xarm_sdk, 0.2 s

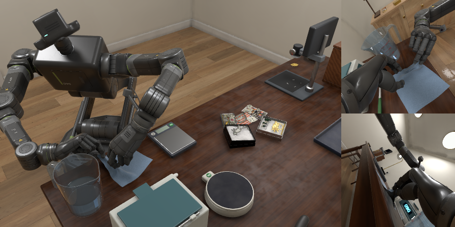R 628 278 38, 6 87 -49, -54 44 71, 0, tips 13 41 125, 23 47 124, 2 48 126, -10 43 56, -22 42 51. L 660 359 63, -12 -13 -98, -77 64 1, 27, tips 15 -26 124, 24 -68 126, 6 -68 125, -10 -40 66, -22 -40 59. Camera 1295 601 750, -78 -11 -61, -12 99 -1
right.set_servo_cartesian([627.5, 278.3, 37.7, 124.7, 29.9, -165.0])
right.set_gripper_position(0)
right.move_thumb(12.7, 40.9, 124.7)
right.move_index(23.2, 46.6, 124.2)
right.move_middle(2.4, 48.3, 125.8)
right.move_ring(-10.1, 43.0, 55.9)
right.move_little(-22.0, 41.9, 50.9)
left.set_servo_cartesian([660.1, 359.2, 62.6, 179.5, -10.4, -129.4])
left.set_gripper_position(241)
left.move_thumb(15.3, -25.7, 124.1)
left.move_index(23.6, -67.8, 125.8)
left.move_middle(5.9, -68.1, 125.3)
left.move_ring(-9.8, -40.3, 66.0)
left.move_little(-21.7, -39.6, 59.1)

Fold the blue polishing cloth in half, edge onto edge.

right.set_servo_cartesian([633.8, 269.8, 33.2, 130.3, 32.4, -160.6])
right.set_gripper_position(3)
right.move_thumb(17.0, 60.1, 117.6)
right.move_index(20.8, 40.0, 121.6)
right.move_middle(4.9, 38.7, 120.8)
right.move_ring(-10.7, 42.4, 55.7)
right.move_little(-21.6, 41.9, 50.9)
left.set_servo_cartesian([668.0, 373.9, 58.8, 179.9, -4.4, -127.4])
left.set_gripper_position(243)
left.move_thumb(15.5, -25.6, 124.2)
left.move_index(23.5, -67.8, 125.8)
left.move_middle(5.8, -68.1, 125.2)
left.move_ring(-9.8, -40.3, 66.5)
left.move_little(-21.3, -39.8, 58.5)
